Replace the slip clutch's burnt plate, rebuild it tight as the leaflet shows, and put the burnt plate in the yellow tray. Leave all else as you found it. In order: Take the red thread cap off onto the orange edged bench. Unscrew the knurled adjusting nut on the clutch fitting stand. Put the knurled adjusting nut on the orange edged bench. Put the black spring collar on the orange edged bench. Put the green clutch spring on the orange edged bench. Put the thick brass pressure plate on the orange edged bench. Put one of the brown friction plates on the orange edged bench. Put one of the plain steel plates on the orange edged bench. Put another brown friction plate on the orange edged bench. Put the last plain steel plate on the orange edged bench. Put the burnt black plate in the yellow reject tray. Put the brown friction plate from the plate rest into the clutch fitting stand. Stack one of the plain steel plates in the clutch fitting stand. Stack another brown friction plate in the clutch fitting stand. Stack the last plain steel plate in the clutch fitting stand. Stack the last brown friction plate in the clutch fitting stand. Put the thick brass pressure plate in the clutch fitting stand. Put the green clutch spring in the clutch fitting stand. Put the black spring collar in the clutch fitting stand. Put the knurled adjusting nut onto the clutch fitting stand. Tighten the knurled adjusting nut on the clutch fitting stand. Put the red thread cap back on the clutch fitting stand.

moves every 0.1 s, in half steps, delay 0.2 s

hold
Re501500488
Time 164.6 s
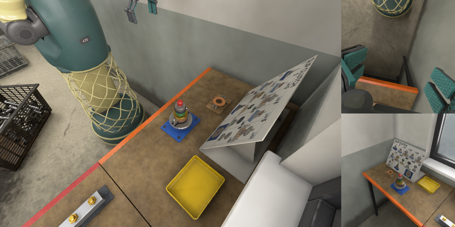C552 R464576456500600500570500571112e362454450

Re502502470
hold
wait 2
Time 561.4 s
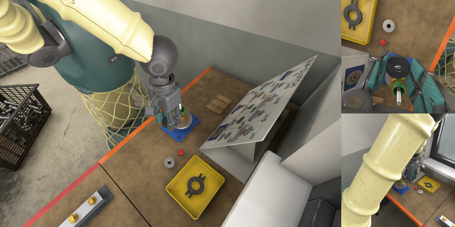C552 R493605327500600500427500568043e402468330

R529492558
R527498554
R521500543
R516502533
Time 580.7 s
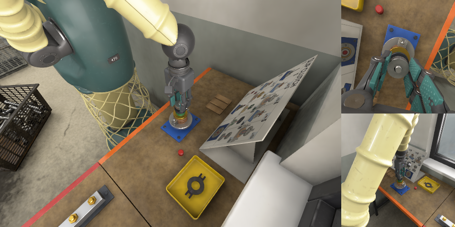C552 R503610347500600500427500568037e418467342

R502502502
R502502500
hold
R502500502
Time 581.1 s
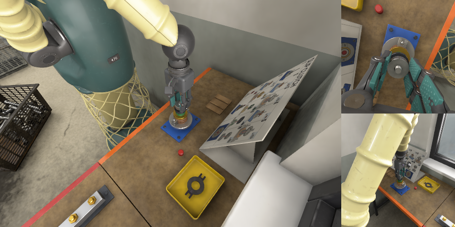C552 R502611348500600500427500568037e418468342

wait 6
R502500502500500500490
hold
hold
hold
hold
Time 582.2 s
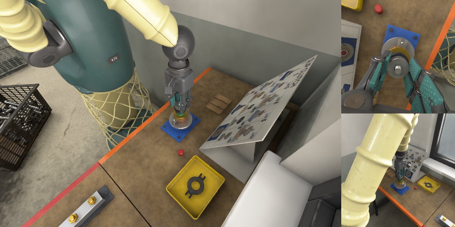C552 R502611348499600500427500568037e418468342

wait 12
R502500502500506498500
R502500502500518498500
R502500502500528500500
R502500502500532500500
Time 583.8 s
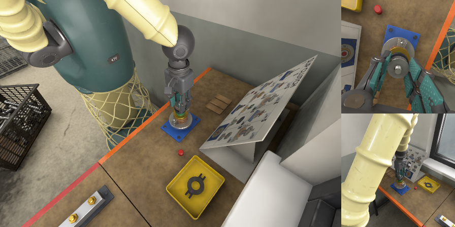C552 R502611348500600500431500573037e419467344

R502500502500532500500
R502500502500530500500
R502500502500530500500
R502500502500530500500
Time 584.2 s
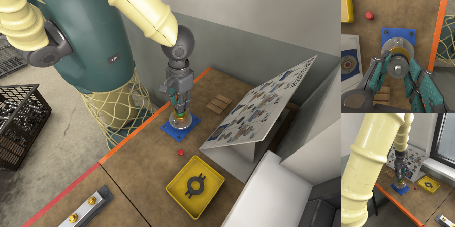C552 R502611348500600500448500585037e420466348

R502500502500532500500
R502500502500532500500
R502500502500530500500
R502500502500530500500
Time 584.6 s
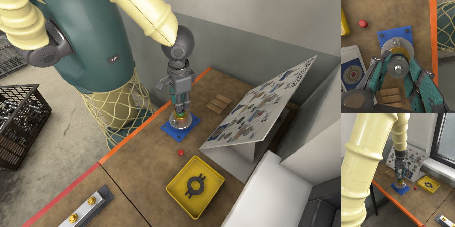C552 R502611348500600500469500595037e422464353

R502500502500530500500
R502500502500530500500
R502500502500532500500
R502500502500532500500
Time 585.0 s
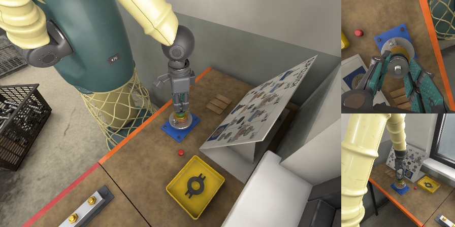C552 R502611348500600500494500600037e424463360

R502500502500530500500
R502500502500530500500
R502500502498524500500
R502500502498512500500
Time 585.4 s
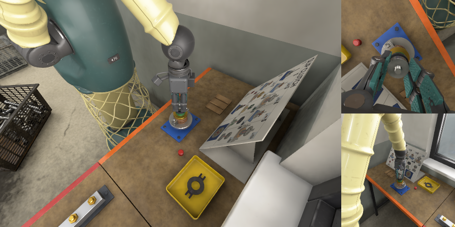C552 R502611348500600500517500599037e426462366

hold
hold
R500500500500500500519
hold
hold
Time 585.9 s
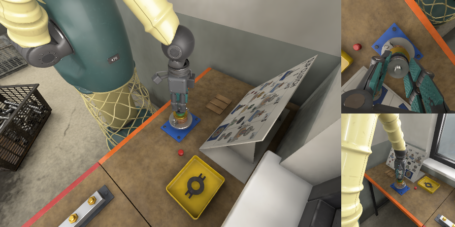C552 R502611348500600500522500598037e427462367

hold
hold
hold
hold
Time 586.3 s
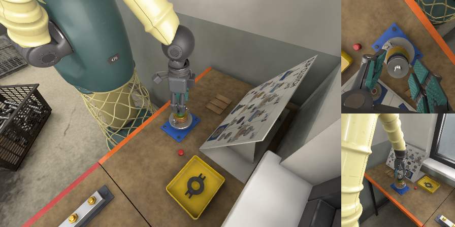C552 R502611348500600500522500598056e427462367

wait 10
R500500500500486500500
R500500500500462500500
R500500500500444500500
R500500500500440500500
R500498500500440500500
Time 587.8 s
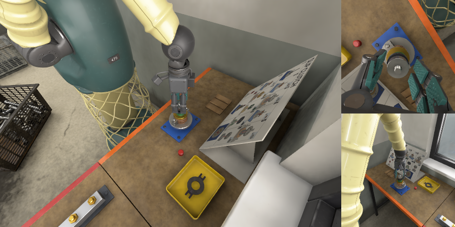C552 R502611348500600500503500600056e425463361

R500500500500440500500
R500500500500438500500
R500500500500440500500
R500500502500440500500
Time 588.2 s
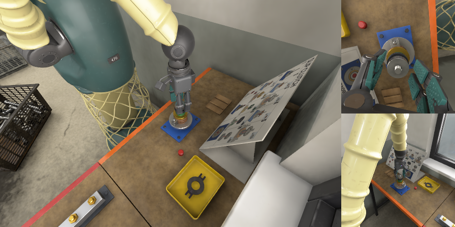C552 R502611348500600500463500593056e422464353

R502500502500440500500
R500500502500440500500
R500500500500440500500
R500500500500442500500
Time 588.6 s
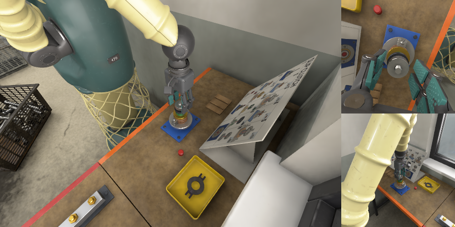C552 R503611348500600500421500561056e417469339

R500500500500442500500
R500500500500440500500
R500500502500440500500
R500500502500440500500
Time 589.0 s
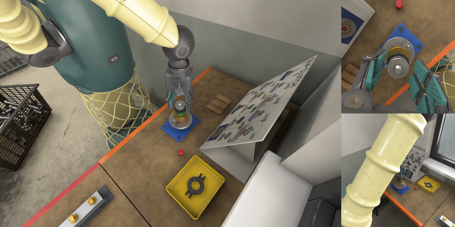C552 R503611348500600499403500525056e415472332

R500500500500442500500
R500500500500442500500
R500500500500440500500
R500500502500440500500
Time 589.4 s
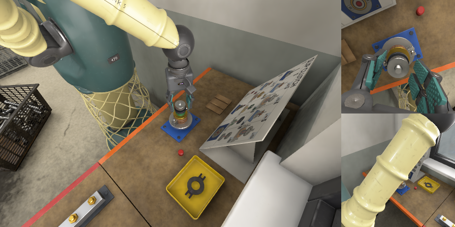C552 R503611348500600499402500479056e412478322

R500500502500440500500
R500500500500440500500
R500500500500440500500
R500500500500440500500
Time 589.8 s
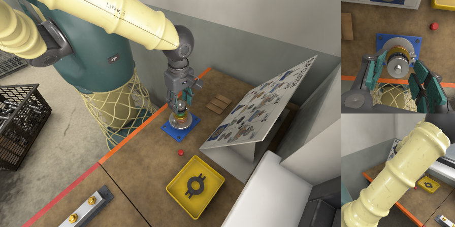C552 R502611348500600499422500438056e410484313

R500500500500440500500
R500500500500440502500
R500500500500454502500
R502500502
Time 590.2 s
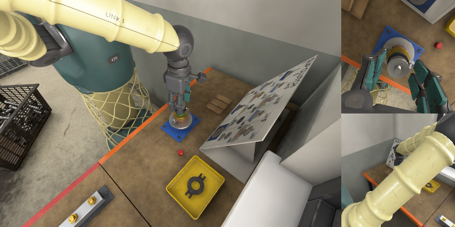C552 R502611348501600499464500407056e408492305

R502500502500496500500
hold
hold
hold
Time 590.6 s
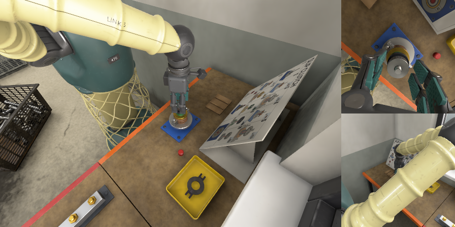C552 R503611348500600499478499402056e408494304

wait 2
R500500502500500500460
R500500502500500500460
R500500500500500500460
R500500502500500500463
